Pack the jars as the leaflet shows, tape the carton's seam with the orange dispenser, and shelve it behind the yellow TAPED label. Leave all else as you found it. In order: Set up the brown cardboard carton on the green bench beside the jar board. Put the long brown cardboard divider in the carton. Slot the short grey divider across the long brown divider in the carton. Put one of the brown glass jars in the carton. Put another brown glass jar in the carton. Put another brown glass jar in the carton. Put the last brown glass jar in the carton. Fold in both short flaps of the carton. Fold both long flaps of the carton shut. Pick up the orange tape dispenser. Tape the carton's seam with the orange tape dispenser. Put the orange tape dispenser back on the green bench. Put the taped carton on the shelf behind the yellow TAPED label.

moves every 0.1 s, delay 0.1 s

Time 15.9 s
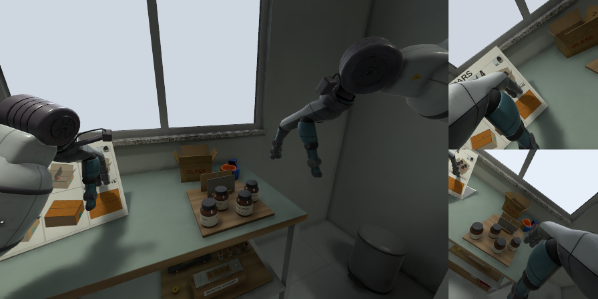C517 R549541359500600500457500590119t521487652i530630654m506630655e661512285 L405566360500600500543500409119t521513652i530370654m506370654e385596267 E475516

hold
R500499500 L500498500
R500495500e500494499 L500494500e502496500
R500490499e500488497 L500489500e503491500
R500485499e500482496 L501485499e504486499
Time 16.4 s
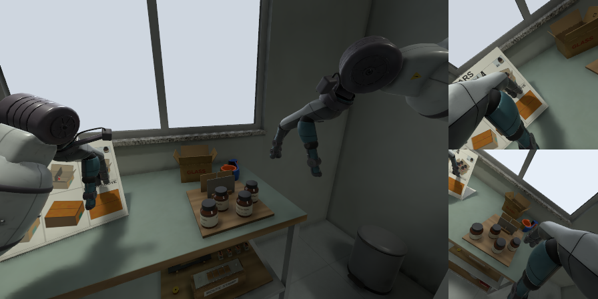C517 R548541359500600500457500590119t521487652i530630654m506630655e660512285 L405565361500600500543500410119t521513652i530370654m506370654e385596267 E475516

R501481499e500477496 L501481499e505483499
R500477500e500473495 L500477500e506479499
R500474500e499470494 L500474500e505477500
R500474500501500500500e499471494 L500474500e504477501
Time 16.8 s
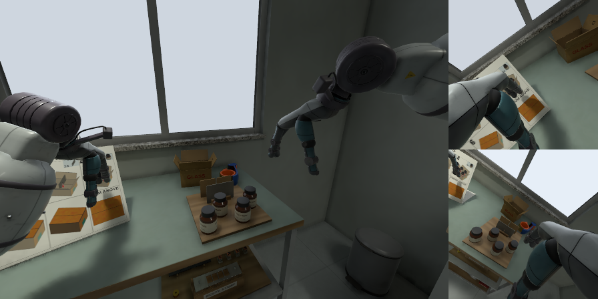C517 R547540361500600500457500590119t521487652i530630654m506630655e659508285 L404564362500600500542500409119t521513652i530370654m506370654e386595270 E475516

R500476500e500475495 L499477500e504479500
R500479500e500476497 L500479500e504481499
R500480500e500476497 L500479500e503480498
R500479500e500475496 L500478500501500501500e503479498
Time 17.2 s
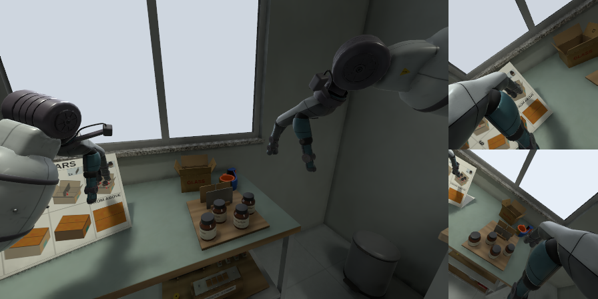C517 R547539363500600501457499590119t521487652i530630654m506630655e658506285 L403563364500600500543500409119t521513652i530370654m506370654e387595272 E475516

R500478500e499474496 L500477500e503479499
R500478500e499476497 L501479500e503480499
R500480500e500477497 L500480500e503480499
R500479500e500476497 L500479500e503479499
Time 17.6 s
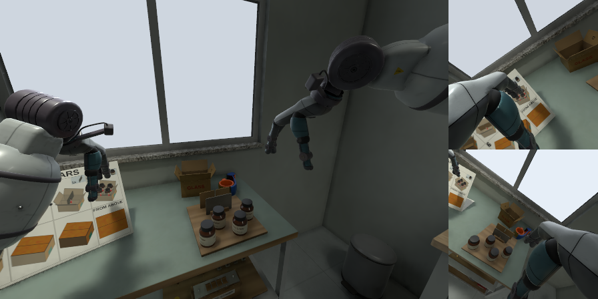C517 R546539365500600501457499590119t521487652i530630654m506630655e657505286 L402563366499600501543501409119t521513652i530370654m506370654e387595273 E475516

R500478500e500475496 L500478500e503478499
R500477500e499474496 L500477500e503477499
R500479500e500475497 L500479500e502478498
R500477500e500475496 L500478500e503477498
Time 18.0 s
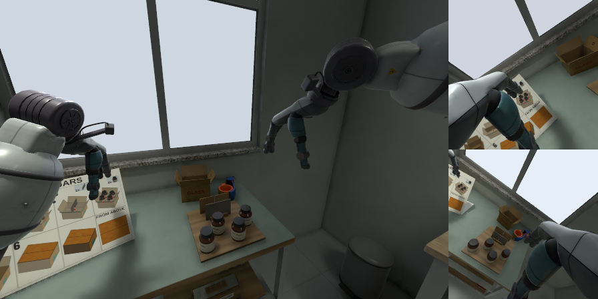C517 R545539367500600501457499590119t521487652i530630654m506630655e655503287 L401563368499600501543501410119t521513652i530370654m506370654e387595275 E475516

R500479500e500475496 L500479500e503478498
R500478499e500474496 L500477500e503478498
R500478499e500474496 L500478500e503478497
R500477500e500473495 L500477500e503477497
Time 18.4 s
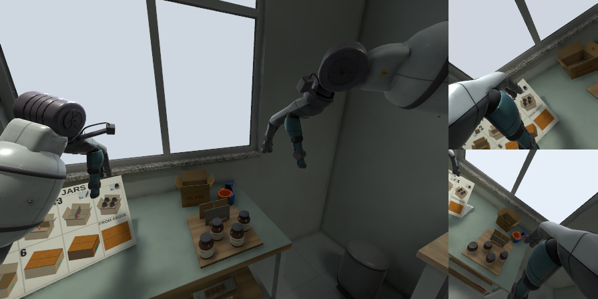C517 R544539370500600501457499590119t521487652i530630654m506630655e654502288 L400563371499600501543501410119t521513652i530370654m506370654e387595277 E475516

R500479500e500473495 L500478499e504478497
R500480500e500474495 L500480499e504479496
R500480500e500474495 L500480500e504478495
R500480500e500472495 L500480500e504478494
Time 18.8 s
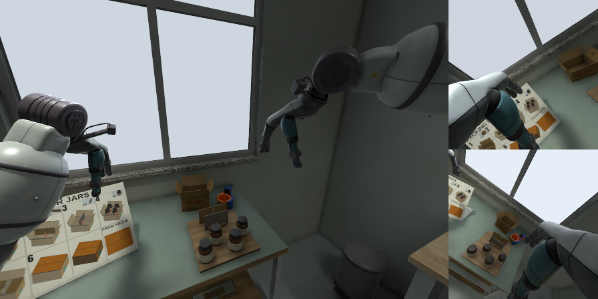C517 R542541374500600501457499590119t521487652i530630654m506630655e651501290 L398565375499600501543501410119t521513652i530370654m506370654e387597279 E475516

R500480500e500470494 L500480500e505477494
R500481500e499469494 L500481500e506478493
R500484500e499470494 L500485500e507480492
R500489501e498471495 L500490501e507482490
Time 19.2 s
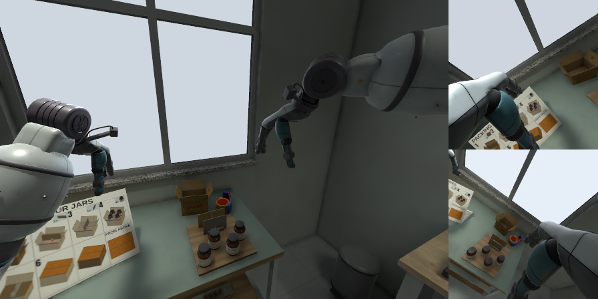C517 R539544379500600501457499590119t521487652i530630654m506630655e648499293 L395568380499600501543501410119t521513652i530370654m506370654e387599282 E475516

R500495502e498479498 Le506489492
R499500502499500500500 L499502501499500499500
L499506501
hold
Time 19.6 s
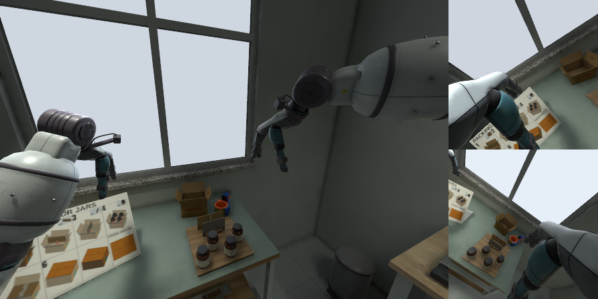C517 R538548382501600499457501590119t521487652i530630654m506630655e646497295 L394574383500600499543499410119t521513652i530370654m506370654e388600282 E475516

R500496500
hold
hold
E504512
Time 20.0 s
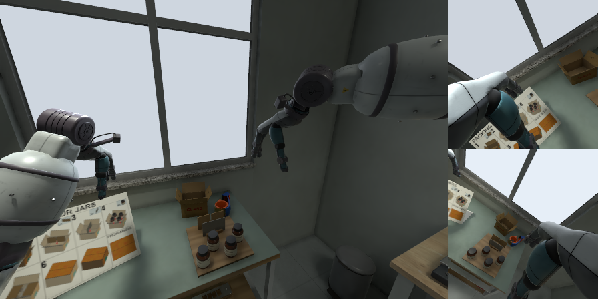C517 R538548382500600500457500590119t521487652i530630654m506630655e646497295 L394572383500600500543500409119t521513652i530370654m506370654e388600282 E475516

E514539
E525571
E533595
E535599
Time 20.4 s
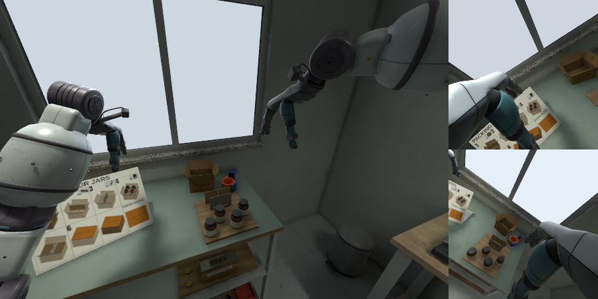C530 R550543379500600500465500594119t521487652i530630654m506630655e651492284 L407568391500600500535500406119t521513652i530370654m506370654e392595291 E480530

E528580
E517549
hold
hold
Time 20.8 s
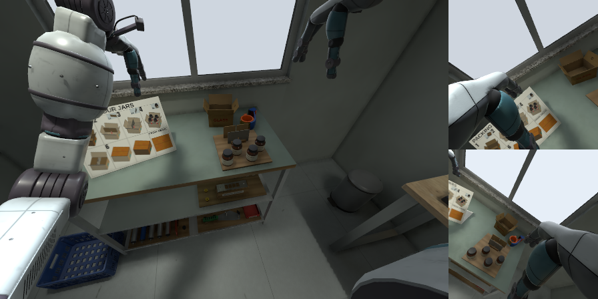C546 R563538376500600500473500596119t521487652i530630654m506630655e655487272 L422562401500600500526500404119t521513652i530370654m506370654e398590303 E485545

hold
hold
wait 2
B502499502
B512493509
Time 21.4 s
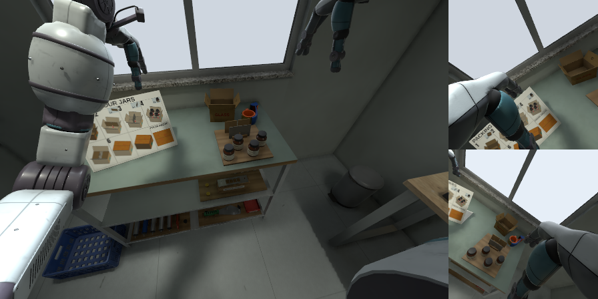C547 R564537375500600500474500596119t521487652i530630654m506630655e655487272 L423562401500600500526500403119t521513652i530370654m506370654e399590304 E486546

B526485519
B538479527
B544476530
B541477529
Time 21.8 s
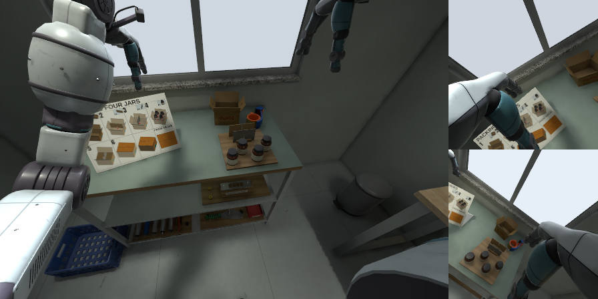C546 R564537376500600501474500596119t521486652i530630654m506630655e655487277 L423562402500600500526500403119t521514652i530370654m506370654e398590306 E486546

B531483522
B515492511
L498492488
hold
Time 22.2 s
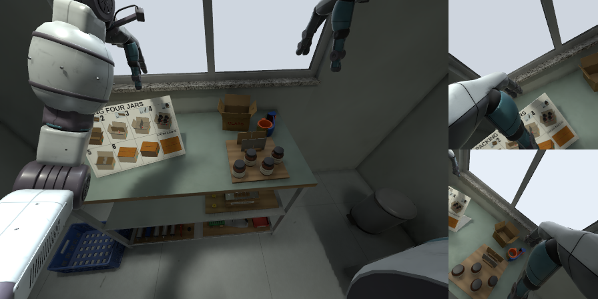C547 R564538375500600499474501596119t521486652i530630654m506630655e655486268 L423563401500600499526499403119t521514652i530370654m506370654e399589301 E486546

hold
hold
hold
hold
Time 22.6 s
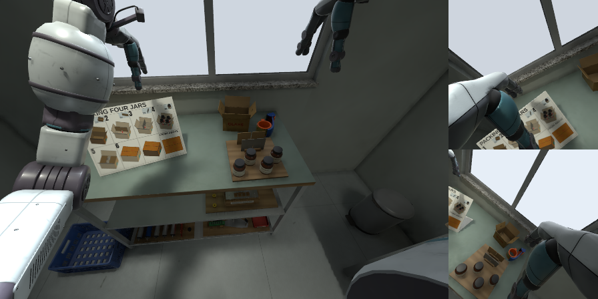C546 R564537376500600500474500596119t521486652i530630654m506630655e655487272 L423562401500600500526500403119t521514652i530370654m506370654e399590304 E486546

hold
hold
hold
hold
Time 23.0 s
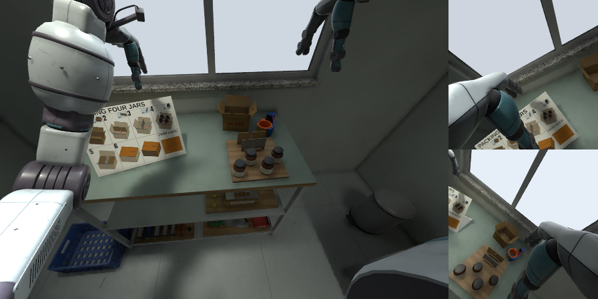C546 R564537376500600500474500596119t521486652i530630654m506630655e655487272 L423562401500600500526500403119t521514652i530370654m506370654e399590304 E486546

R515518497 L521513508503502500500t500498501i500502501m500503500
R529533491 L539523513507504501500t500496501i500505501m500505500
R532534489 L543524511507504501500i500504501m500505500
R526523490 L533512507506503501500t500495501i500505500m500505500
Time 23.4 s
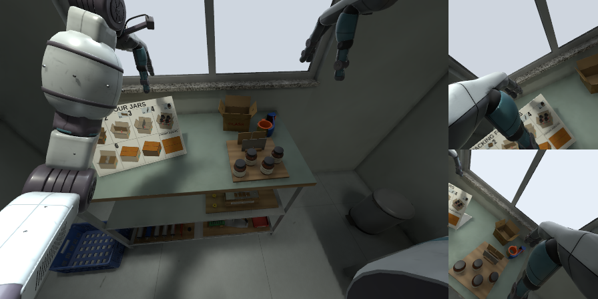C547 R573547372500600500474500596119t521486652i530630654m506630654e664502267 L434569405499600507522507403115t522510653i530375655m506374654e404596302 E486546

R518518491 L523510506505502500500t500494500i500505500m500505500
R513518493e511532493 L518514506504502500500t500495501i500502500m500501500e504508497
R514520495e507511484 L519515508504502500500t499500500m500501500e501506497
R519522493e502483471 L524514509505503500500t500498500i500503500m500503500e502506497
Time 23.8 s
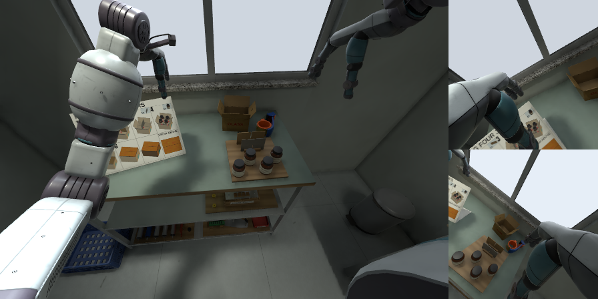C547 R580555370500600500474500596119t521486652i530630654m506630654e669516264 L444574408499599513519513403107t522505654i530378655m506377654e406599302 E486546

R524524491e498469465 L529516508505503500500t500497500m500505500e498504496
R526526490e498475468 L531516507506503500500t500495500i500505500m500506500e497504496
R525530492 L536520510507504500500t500494500i500504500m500505500e505509497
R523534497 L544526514508505500500t500496500i500505500m500506500e505508498
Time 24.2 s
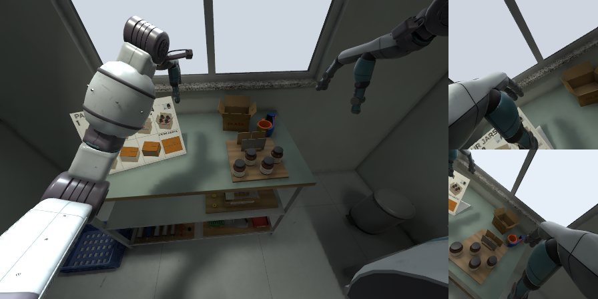C547 R588565367500600500474500596119t521486652i530630654m506630654e669506252 L454580412499598520515520403098t522501654i530383655m506383654e407602301 E486546

R510530512 L549529515509505501500t500494500i500508500m500508500e507508499
R494522526 L547525514509505501500t500493500i500509500m500510500e513512498
R485514528 L537522511507504500500t500490500i500511500m500511500e515514498
R486508523 L524514508505503499500t500490500i500504500m500505500
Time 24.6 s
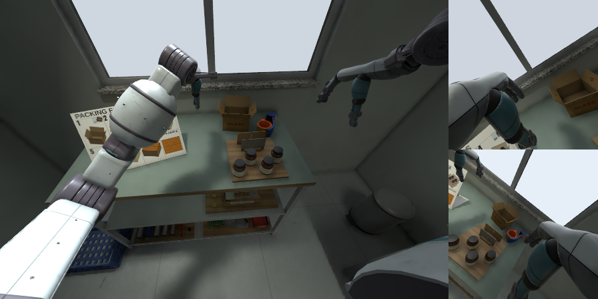C547 R590577373500600499474501596119t521486652i530630654m506630654e669515259 L475591419499595532508532406078t522492654i530394655m506394654e412606301 E486546

R487503516501500500500 L516510504504502499500i500504500m500505500
R488503514 L514509502504502500500t500498500i500503500
R489504514 L515509502504502500500t500498500
R490506516 L517510505503502500500t500494500i500505500m500503500
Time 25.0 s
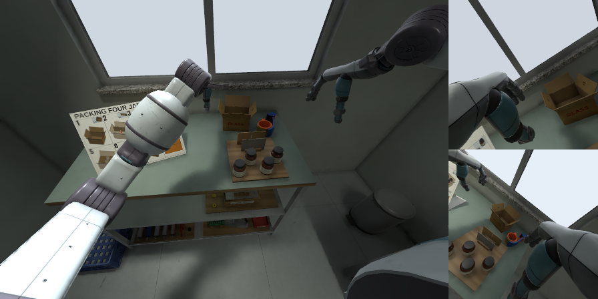C546 R585578381500600500474500596119t521486652i530630654m506630654e670532271 L482595421500593537505537407067t522486654i530399655m506399654e415609301 E486546

R490506519e490579534 L519513507503502500500t500500499i500501500
R487507520e483574537 L520513508504502500500t500498500i500504500m500505500
R483505520e478559537 L520512507504502500500i500501500m500501500
R482504519 L519511506504502500500t500487499i500509499m500503499
